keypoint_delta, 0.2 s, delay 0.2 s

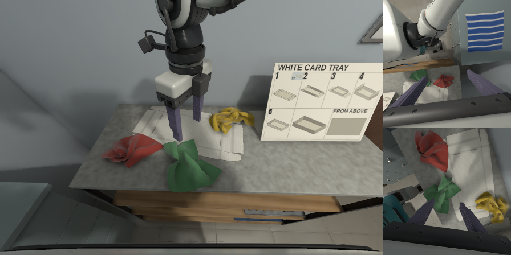R -11 278 251, 0 100 0, 58 0 82, 80. L -303 14 69, 0 100 0, -100 0 0, 128. Base. Head 0 49. Camera 1356, 0 75 66, 100 0 0

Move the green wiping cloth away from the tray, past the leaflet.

R498550481488500521513500478 L500500500 B500500500 E501500
